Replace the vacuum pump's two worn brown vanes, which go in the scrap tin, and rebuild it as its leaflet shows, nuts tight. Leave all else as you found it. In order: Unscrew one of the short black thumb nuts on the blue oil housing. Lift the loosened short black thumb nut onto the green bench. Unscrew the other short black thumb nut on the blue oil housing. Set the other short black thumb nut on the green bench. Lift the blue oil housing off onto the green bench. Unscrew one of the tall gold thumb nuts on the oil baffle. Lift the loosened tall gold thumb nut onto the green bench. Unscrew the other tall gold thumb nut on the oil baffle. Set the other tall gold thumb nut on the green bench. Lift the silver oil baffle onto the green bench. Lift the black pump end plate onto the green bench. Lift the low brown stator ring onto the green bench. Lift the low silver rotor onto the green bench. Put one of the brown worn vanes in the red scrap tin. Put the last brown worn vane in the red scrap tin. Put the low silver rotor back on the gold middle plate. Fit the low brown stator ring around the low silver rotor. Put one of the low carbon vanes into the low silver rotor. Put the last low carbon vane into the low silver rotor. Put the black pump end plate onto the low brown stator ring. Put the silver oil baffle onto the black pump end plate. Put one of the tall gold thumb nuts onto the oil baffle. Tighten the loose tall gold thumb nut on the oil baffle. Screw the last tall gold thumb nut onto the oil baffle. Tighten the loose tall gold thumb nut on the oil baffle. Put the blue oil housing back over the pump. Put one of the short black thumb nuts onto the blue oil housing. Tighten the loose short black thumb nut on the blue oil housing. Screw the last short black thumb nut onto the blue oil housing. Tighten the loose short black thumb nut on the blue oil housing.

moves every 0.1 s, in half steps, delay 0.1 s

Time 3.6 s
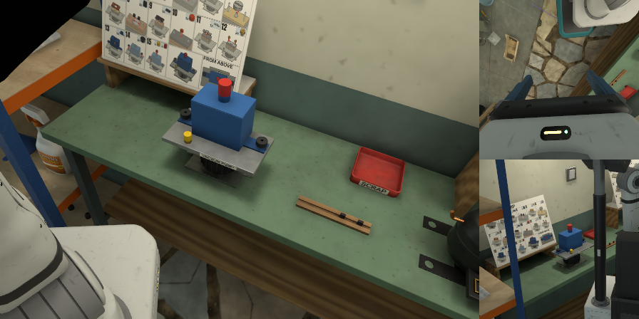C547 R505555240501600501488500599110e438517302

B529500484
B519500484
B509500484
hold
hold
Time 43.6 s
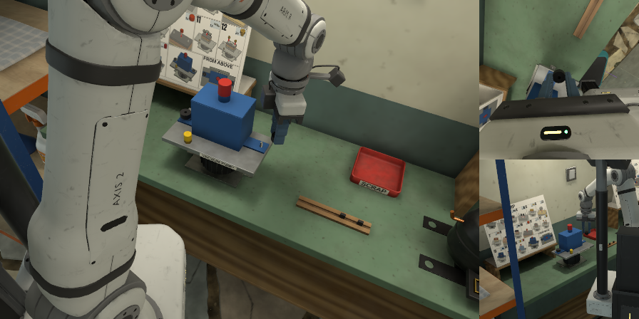C547 R532630386498600499507500400023e481522321

R530606480500558498500
R522598482500546500500
R515580488500528500500
R509562496500512498500
R504540499
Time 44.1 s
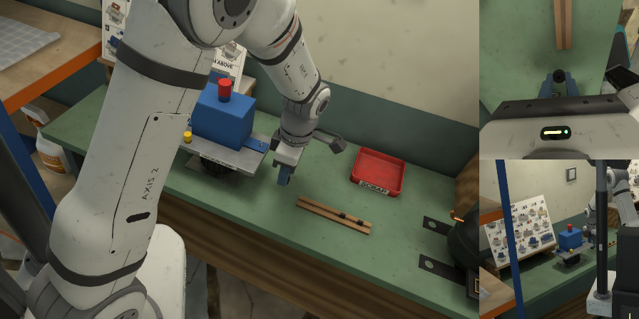C547 R540657380498600500461499408023e494530331

R500522500
R500508500502500500500
R502504500502500500515
hold
hold
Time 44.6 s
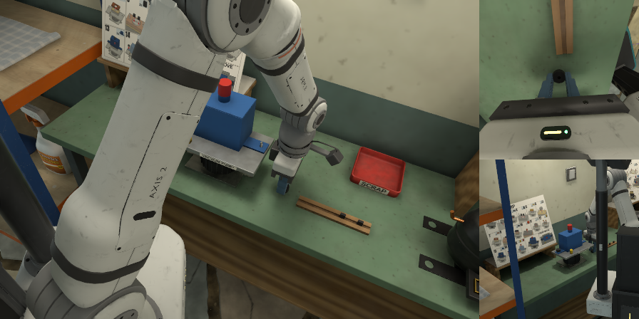C547 R541662380499600501460500409023e496532334

hold
hold
hold
hold
hold
R500482500
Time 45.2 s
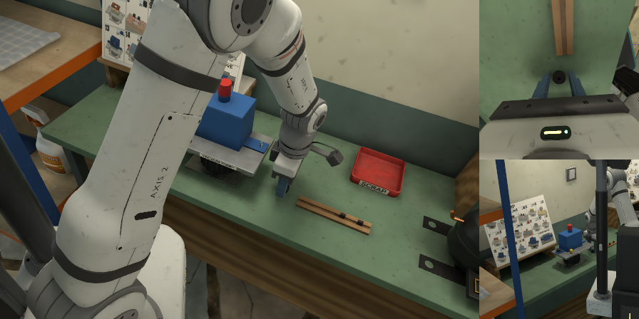C547 R541663380499600500460500408038e496532334

R500462500500502500500
R496438501500506500500
R495420503500510500500
R487400507500522500500
R478388512499538502500
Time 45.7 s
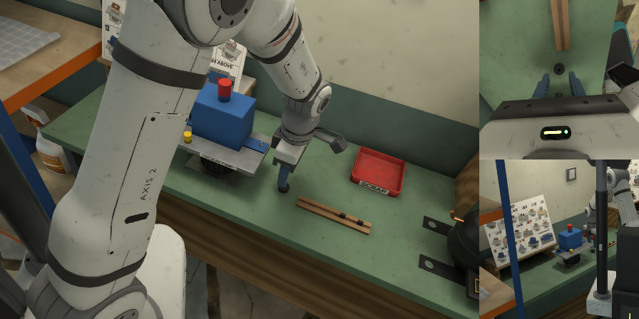C547 R540651381499600501456500410038e491528329

R467384517499554502500
R458386523500568500500
R452390529500582500500
R446398532500592500500
R444412533500598502500
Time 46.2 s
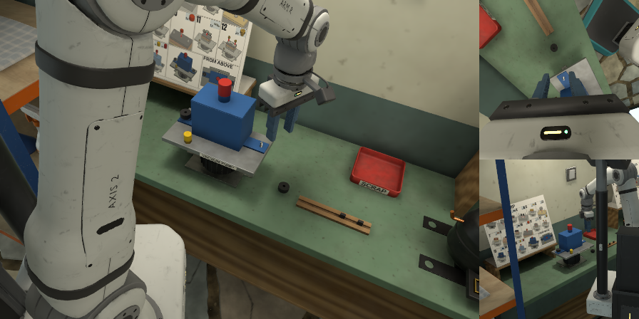C547 R531621384499600501417500445038e478521318

R441426529500598502500
R441436527500598502500
R441444529500600502500
R441452529500600502500
R441458529499600502500
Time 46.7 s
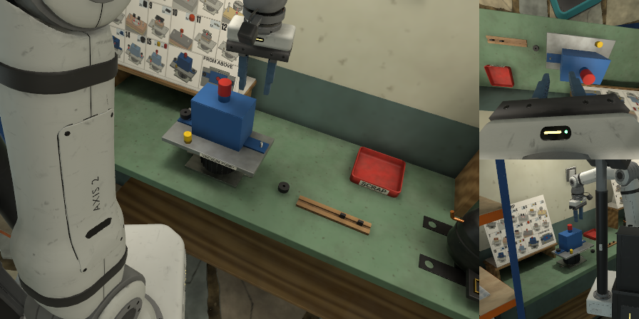C547 R514601391501600502405500531038e470519313

R443468529500600502500
R443478527500598500504
R443486527500598500500
R443494529500600502500
R444510533500600502500
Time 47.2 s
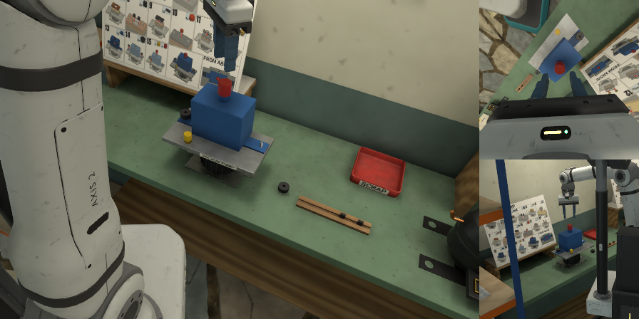C547 R496593398502600501466500594042e467518314

R442524533500598500500
R444544531500592500500
R451562525500586502500
R461586518502572501503
R468604512502556500500
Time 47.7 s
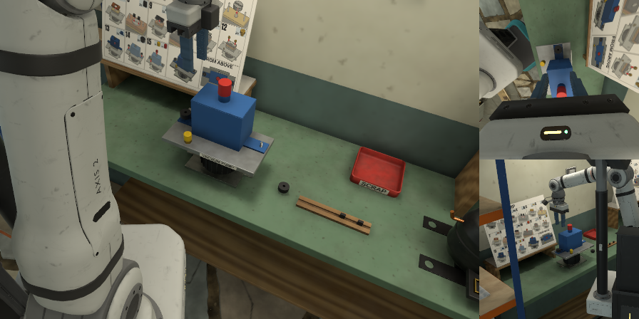C547 R481602408502600499549500587042e465520320

R477610506500534500500
R486606502500518500497
R496590499
R500570498
R500546500
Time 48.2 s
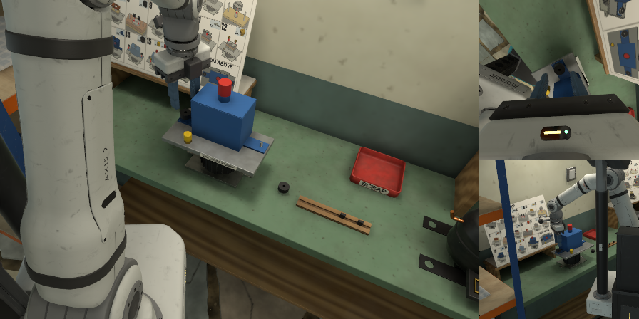C547 R475629411502600499573500569040e465523330

R500524500
R498510500
R499504502500500500474
hold
hold
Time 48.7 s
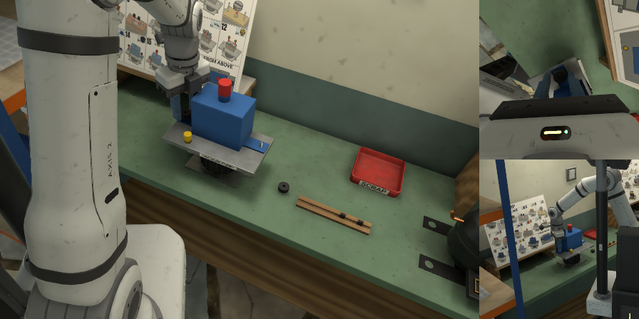C547 R475636411502600499572500569031e466524334

R500498498
hold
hold
R500498500500452502500
R500498500500404502500
R500498500500384500500
